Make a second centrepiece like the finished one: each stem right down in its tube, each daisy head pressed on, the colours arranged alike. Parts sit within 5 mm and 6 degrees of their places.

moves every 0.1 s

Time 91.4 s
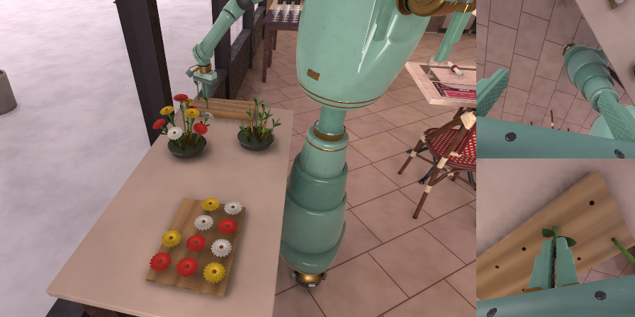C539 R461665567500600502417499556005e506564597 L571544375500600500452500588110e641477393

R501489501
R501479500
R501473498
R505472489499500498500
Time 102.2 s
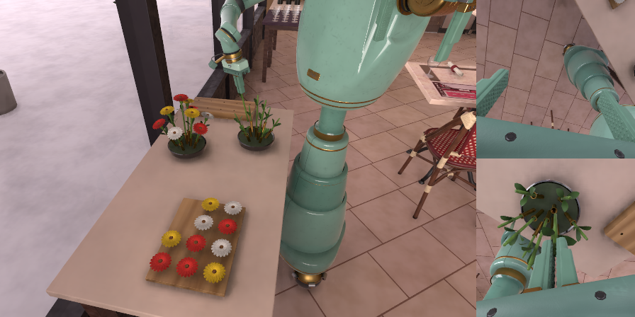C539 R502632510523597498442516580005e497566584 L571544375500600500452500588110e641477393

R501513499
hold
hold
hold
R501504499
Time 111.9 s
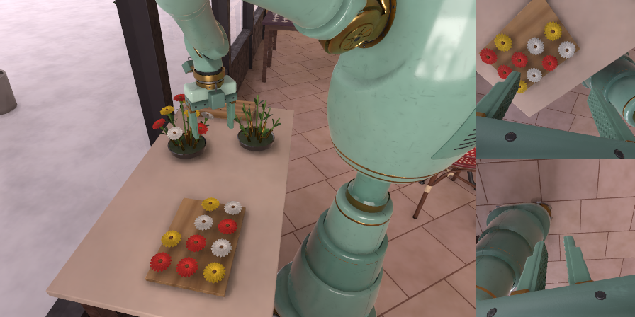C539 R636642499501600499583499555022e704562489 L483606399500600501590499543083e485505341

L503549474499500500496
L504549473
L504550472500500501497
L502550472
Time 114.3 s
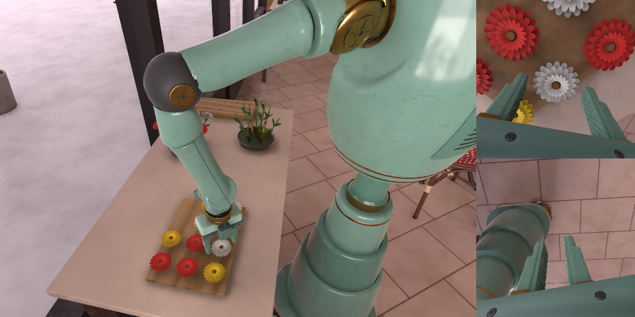C539 R636642499501600499583499556022e704562489 L486676366500600501590500544066e473552354

L501518499
L501512498
hold
hold
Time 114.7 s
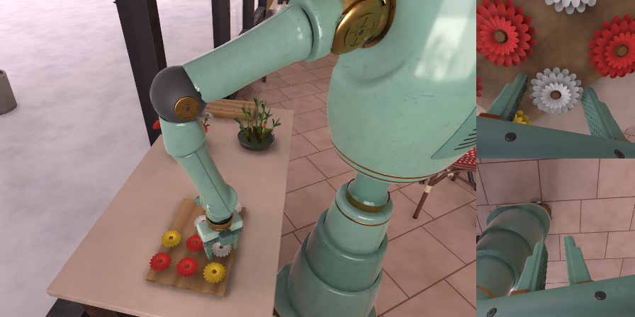C539 R636642499501600499583499556022e704562489 L487682365500600501590500544066e474557356

L500499500500500501483
hold
L501500500500500500500
hold
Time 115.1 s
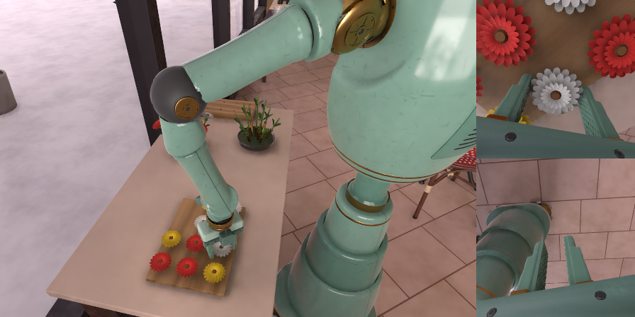C539 R636642499501600499583499555022e704562489 L486682365499600501590500544056e474557355

hold
L500499500500500500490
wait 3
L500492500
L501483500
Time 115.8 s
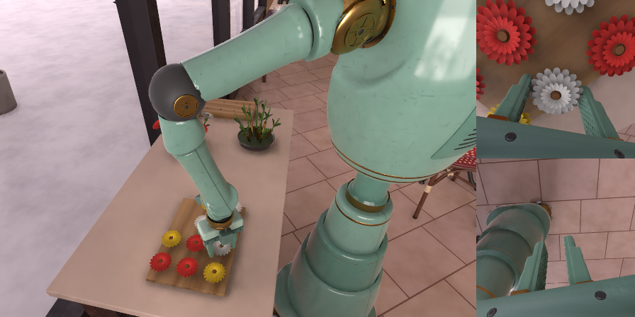C539 R636642499501600499583499556022e704562489 L486679365499600501590501544056e474556355

L501474501
L503470504500501501500
L508476518501502503500
L514485534501502504500
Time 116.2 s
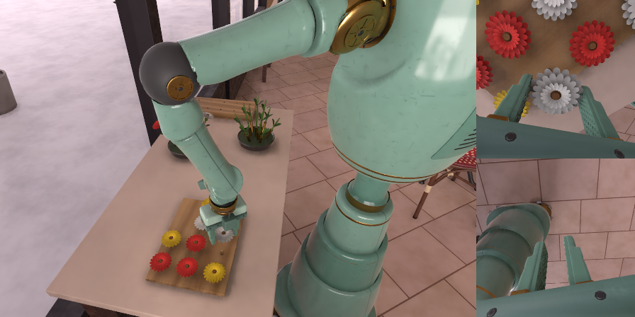C539 R636642499501600499583499556022e704562489 L489669370496600501591503542056e473547352

L518490544500501504500
L519492549500501504500e497514514
L521494550501502504500e497520519
L523495551501502505500
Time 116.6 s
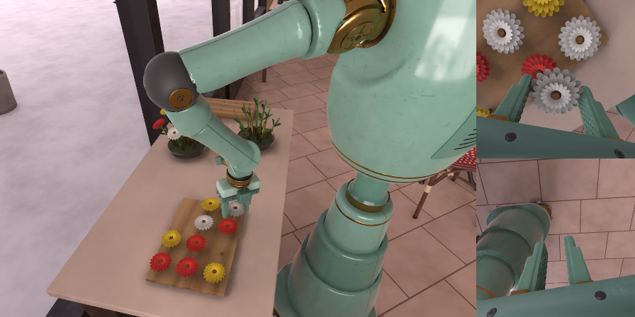C539 R636642499501600499583499556022e704562489 L497666390491600502591508540056e472552358

L523495550501502505500
L521494551501502505500
L521493550501502505500
L521492550500502505500
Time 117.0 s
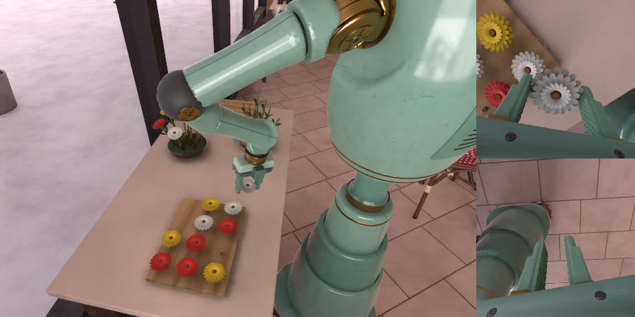C539 R636642500501600499583499555022e704562489 L506663411483599503591514538056e473564369

L522492550500502505500
L522493552501502505500e510526543
L521493552501502505500
L521492553501502504500
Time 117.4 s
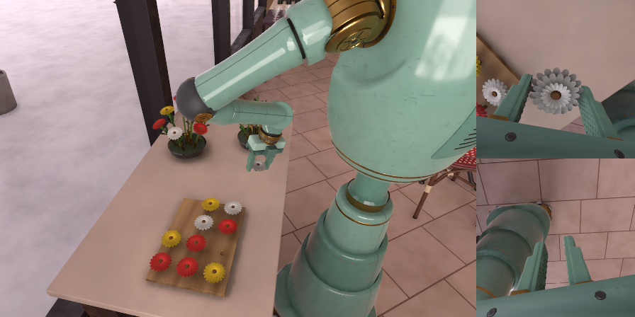C539 R636642500501600499583499556022e704562489 L515660433477597505591520535056e477575386

L523491552500502504500
L524489552501502505500
L523490549501502505500
L522491549501502505500
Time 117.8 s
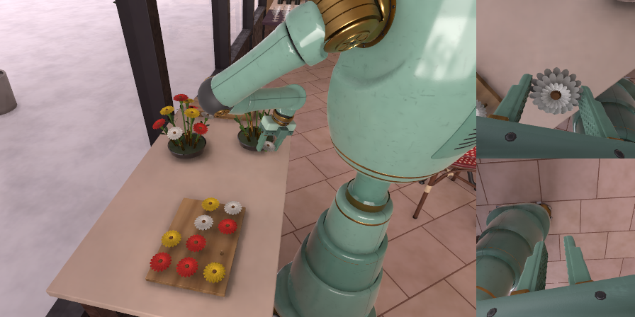C539 R636642500501600499583499556022e704562489 L525656454471595506591526533056e486582405

L522491550501502505500e527506546
L522491551501502504500e529502546
L521492551501502504500
L520494552501502504500
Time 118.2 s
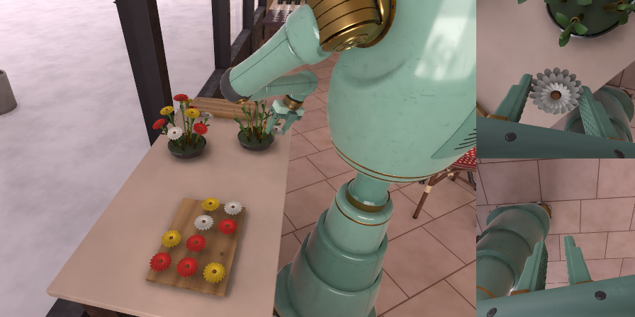C539 R636642500501600499583499555022e704562489 L534653475464593507590532531056e498584423

L520493551501502505500
L519493551501502505500
L519494549502502504500
L517498544502501503500
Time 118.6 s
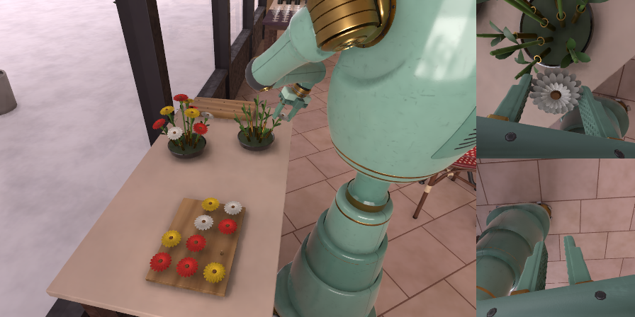C539 R636642500501600499583499556022e704562489 L542651496459591509588538529056e515583438

L509505532
L501511519501501500500
L497509508501501500500
hold
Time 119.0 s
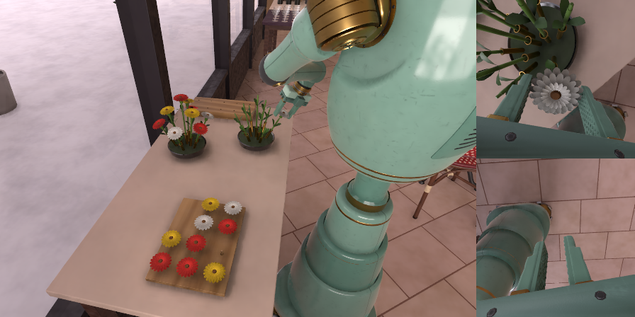C539 R636642500501600499583499556022e704562489 L543654504458590509588538529056e524581443

hold
hold
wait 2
L500501499
hold
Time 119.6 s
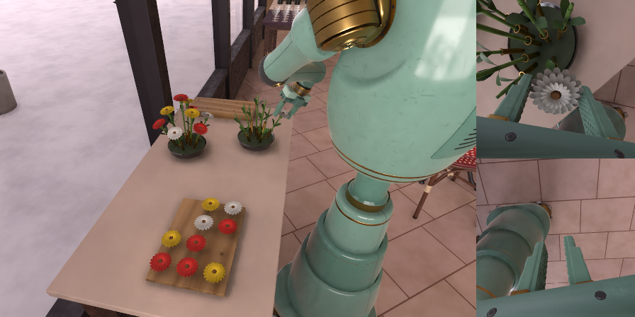C539 R636642500501600499583499556022e704562489 L543654503458590510588538529056e524582443

hold
hold
L500499498
L499498496
L498499496
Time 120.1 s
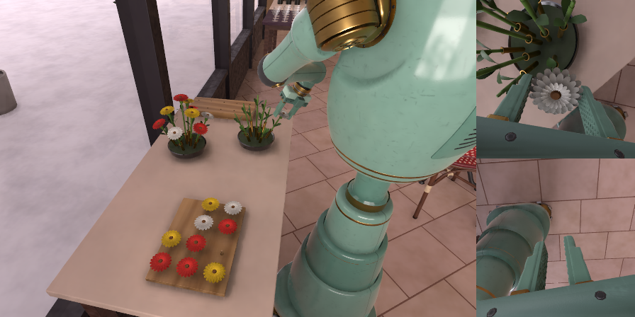C539 R636642500501600499583499556022e704562489 L543654502458590510588538529056e523582443

L497501497
L497503499
L498504500
L498505500
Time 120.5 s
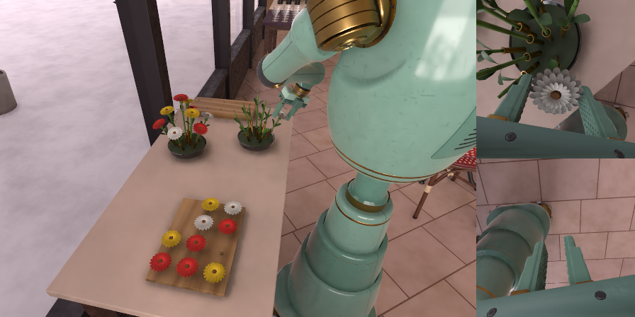C539 R636642500501600499583499555022e704562489 L542655502457590510588538529056e523582442

L498505499
L497506499
L496507500
L496506500
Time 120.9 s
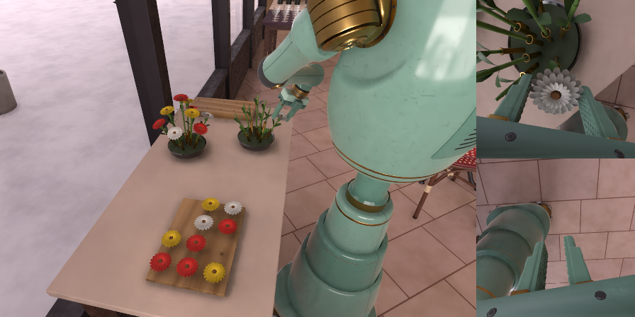C539 R636642499501600499583499555022e704562489 L542657502457590510588538529056e523583442

L498504500
hold
hold
hold
L498502499500500500514
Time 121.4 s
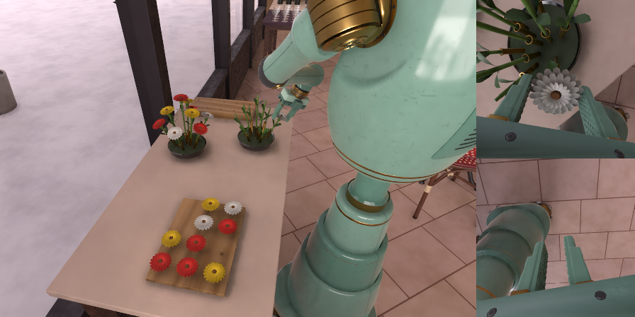C539 R636642499501600499583499556022e704562489 L542657502457590510588538529056e524583442

L498501498500500500513
L499500498
L501497500
L502497500
